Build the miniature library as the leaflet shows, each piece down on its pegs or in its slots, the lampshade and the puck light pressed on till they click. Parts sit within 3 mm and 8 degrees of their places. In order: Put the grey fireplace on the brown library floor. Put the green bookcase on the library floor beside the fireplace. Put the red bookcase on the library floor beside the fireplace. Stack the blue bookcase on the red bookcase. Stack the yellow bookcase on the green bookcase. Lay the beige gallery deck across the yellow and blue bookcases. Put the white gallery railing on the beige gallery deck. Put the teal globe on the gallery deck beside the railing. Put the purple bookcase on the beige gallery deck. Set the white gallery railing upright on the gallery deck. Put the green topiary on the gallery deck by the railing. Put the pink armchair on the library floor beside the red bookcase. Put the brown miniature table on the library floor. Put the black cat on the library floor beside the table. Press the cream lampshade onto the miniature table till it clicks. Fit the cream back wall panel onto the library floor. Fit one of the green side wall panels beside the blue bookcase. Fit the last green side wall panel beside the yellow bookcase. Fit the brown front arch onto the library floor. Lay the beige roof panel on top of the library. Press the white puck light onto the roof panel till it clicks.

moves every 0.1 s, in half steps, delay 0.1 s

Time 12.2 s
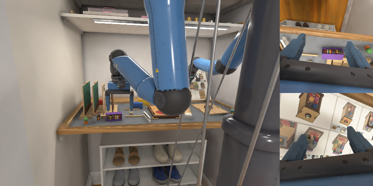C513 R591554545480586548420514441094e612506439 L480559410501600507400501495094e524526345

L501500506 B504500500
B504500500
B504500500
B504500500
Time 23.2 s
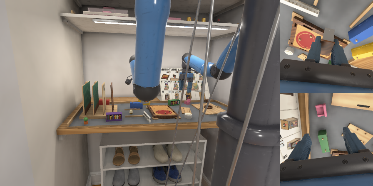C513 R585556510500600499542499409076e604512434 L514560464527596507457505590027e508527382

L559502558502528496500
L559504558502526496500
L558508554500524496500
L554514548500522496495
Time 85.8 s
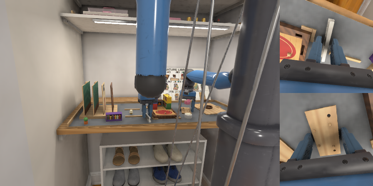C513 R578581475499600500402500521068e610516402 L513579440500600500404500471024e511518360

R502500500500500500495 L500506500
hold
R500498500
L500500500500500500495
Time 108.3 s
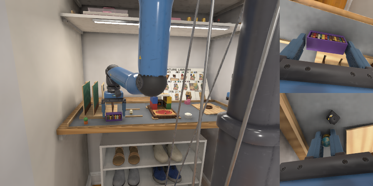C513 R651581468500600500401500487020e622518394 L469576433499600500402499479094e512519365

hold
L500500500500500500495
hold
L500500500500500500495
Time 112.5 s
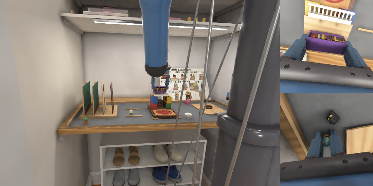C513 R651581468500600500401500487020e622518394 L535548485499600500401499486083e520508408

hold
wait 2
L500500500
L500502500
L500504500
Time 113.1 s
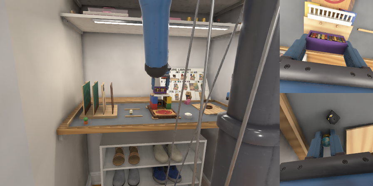C513 R651581468500600500401500487020e622518394 L536548484498600501401499486083e520508408

L498506498
L498506498
L500504500
L500504500
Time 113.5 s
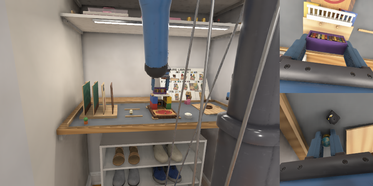C513 R651581468500600500401500487020e622518394 L535550484499600501401499486083e520509407

hold
hold
L500504500
hold
L500504500500500500500
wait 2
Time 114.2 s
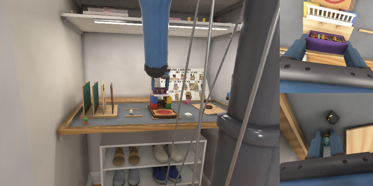C513 R651581468500600500401500487020e622518394 L535550484499600500401499486083e520509408

hold
L500506500
hold
hold
L500500500
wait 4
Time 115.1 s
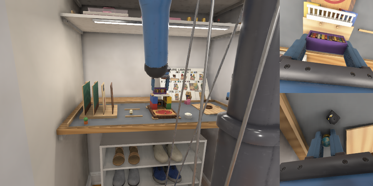C513 R651581468500600500401500487020e622518394 L535550484499600500401499486083e520509408

hold
hold
hold
L500500500500500500514
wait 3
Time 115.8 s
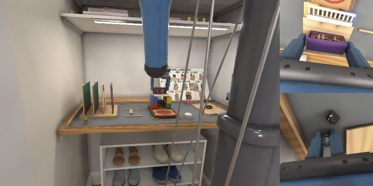C513 R651581468500600500401500487020e622518394 L535550484499600500401499486094e520509408

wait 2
L501498488502500500500
L503496475504500502500
L506492463508502503500
L505490455511506507495
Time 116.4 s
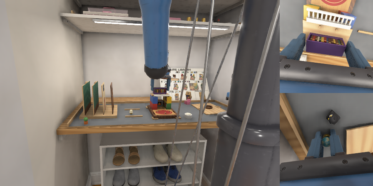C513 R651581468500600500401500487020e622518394 L536550482499600502401499486094e519510405

L502492462511514513500
L499496472512520519500
L497500476512520521500
L498500478512522521495
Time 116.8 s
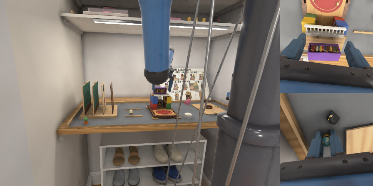C513 R651581468500600500401500487020e622518394 L536548473490599512401491495089e519514394

L498500478512522521500
L499500476515522523495
L501498474515522523500
L501498476512522521495
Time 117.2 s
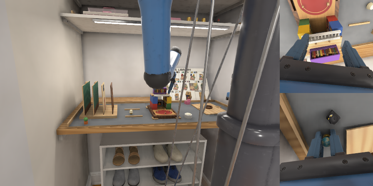C513 R651581468500600500401500487020e622518394 L536548468475593526405471512079e518517382

L502500478512520521500
L500500480514520521495
L499502488514522521500
L499502494514522521495
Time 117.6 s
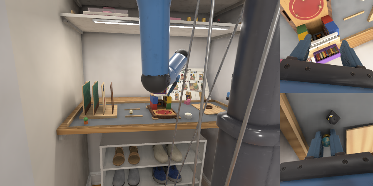C513 R651581468500600500401500487020e622518394 L536548463467586539412457522069e516518375

L502504496514522521500
L502504498516522520495
L500504498516522520500
L500504498514520521495
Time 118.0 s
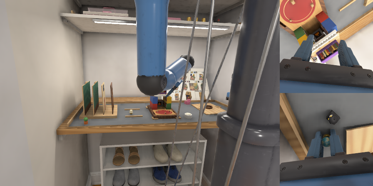C513 R651581468500600500401500487020e622518394 L536548462462573556427439530059e510519366

L502504498514520521500
L502504498516522520495
L502504498516522518500
L502502498514522519495
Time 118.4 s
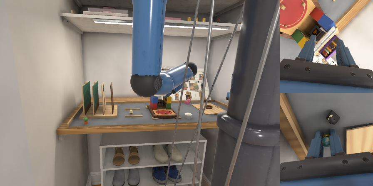C513 R651581468500600500401500487020e622518394 L537549462461561569441426533049e506518362

L502502498514522521500
L504504496516522520495
L504504496516522520500
L502502496516522520495
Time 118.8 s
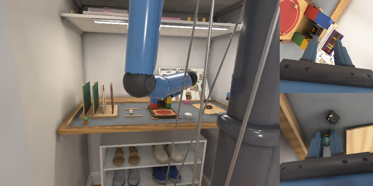C513 R651581468500600500401500487020e622518394 L537550461465547581459415532039e501518357

L502502498516520520500
L504506498514520521495
L504506500514522521500
L502508502514522519500
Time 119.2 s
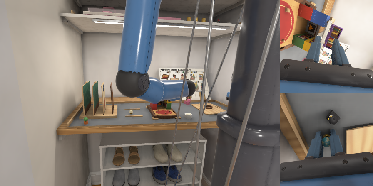C513 R651581468500600500401500487020e622518394 L538551461474530592481405526029e496516353

L502510504514518517500
L502510502512516515500
L502508502507512509500
L502504502505506506503
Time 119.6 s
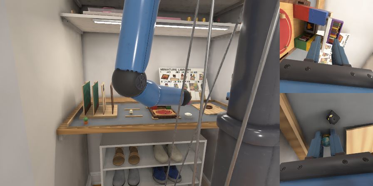C513 R651581468500600500401500487020e622518394 L539553461483519597495402519029e495516351

hold
hold
hold
L500500500500500500497
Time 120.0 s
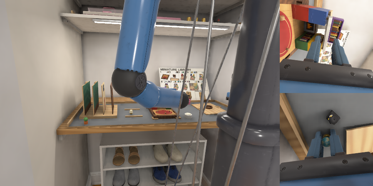C513 R651581468500600500401500487020e622518394 L539554462486517598498401517030e495516351

hold
hold
hold
hold
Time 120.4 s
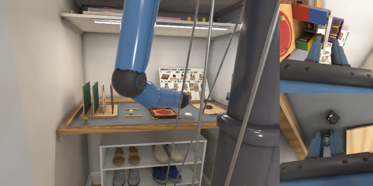C513 R651581468500600500401500487020e622518394 L539554462486517598498401517027e495516351

L498498502
L499498506
L497500510
L496502515
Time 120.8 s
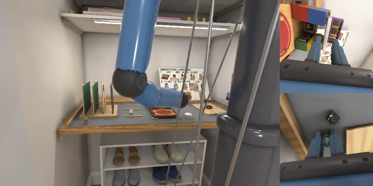C513 R651581468500600500401500487020e622518394 L539553463486517598498401517027e495516351

L498502516
L498502518
L498502518498502500500
L498502518
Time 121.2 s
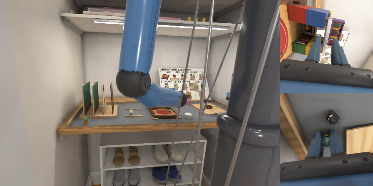C513 R651581468500600500401500487020e622518394 L538554467486517598498401517027e498516352

L498502516
L497502512
L499500508
L499500506
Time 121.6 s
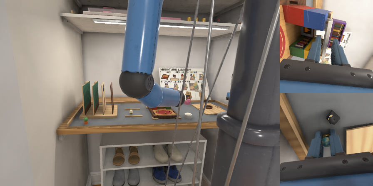C513 R651581468500600500401500487020e622518394 L538555470487518598498402518027e500517353

hold
hold
L500498500500500500495
hold
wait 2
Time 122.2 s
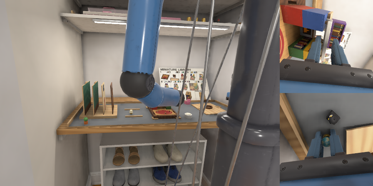C513 R651581468500600500401500487020e622518394 L537554471487518597498402518027e500517353

hold
L500500498500500500495
hold
L500500500500500500495
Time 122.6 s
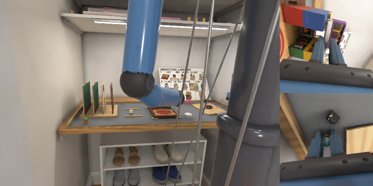C513 R651581468500600500401500487020e622518394 L537555470486518597498402518017e500517353

hold
L500500500500500500497
hold
L500500500500500500497
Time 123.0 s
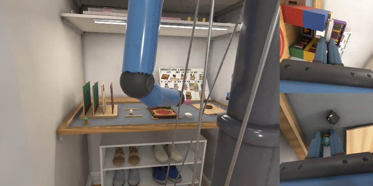C513 R651581468500600500401500487020e622518394 L537555470487518597498402518008e500517353

hold
hold
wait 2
L500490498
L500482496
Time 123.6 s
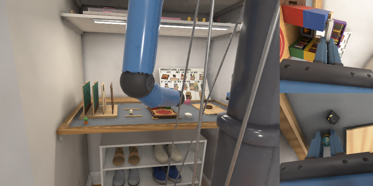C513 R651581468500600500401500487020e622518394 L537554470487518597498402518007e500517353

L501478494496500498500
L499478494490500499500
L498482498482500498500
L498488500475498497500
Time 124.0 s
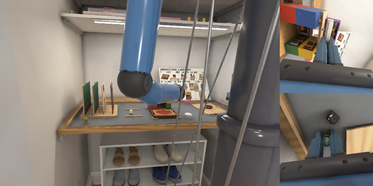C513 R651581468500600500401500487020e622518394 L537550469487523596498403523007e499516351

L498492502471500495500
L500492504471500495500
L500492502472500497500
L500494500472500497500
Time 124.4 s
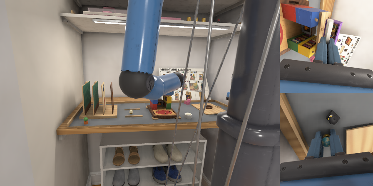C513 R651581468500600500401500487020e622518394 L537548470487544589494410543007e500516351

L500494502471500495500
L500494504471500495500
L500496504471500495500
L501498506471500495500
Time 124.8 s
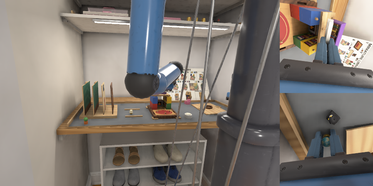C513 R651581468500600500401500487020e622518394 L537547470489563577492422562007e504517355

L499498506470500497500
L498498504470500497500
L498496504471500495500
L498498504471500495500
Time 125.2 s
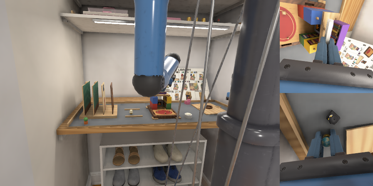C513 R651581468500600500401500487020e622518394 L537546472492579561490439578007e509518364

L499500506472500497500
L501502506472500497500
L501502506469500495500
L501502506469500495500
